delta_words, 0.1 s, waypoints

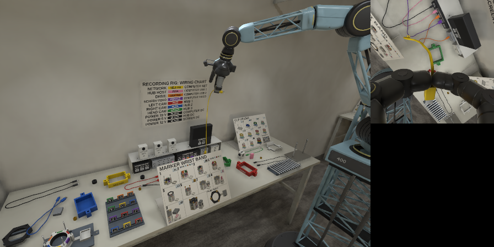R 181 206 988, -11 95 29, 10 -27 96, 0, tips 0 -12 158, 30 107 170, 0 9 161, -30 106 170. Base. Camera 1636, 2 39 92, 100 -5 0

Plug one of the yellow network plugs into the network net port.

R left 1 near 1 tipaway 0t500503499i500500500m500494497r500500500 B427500500
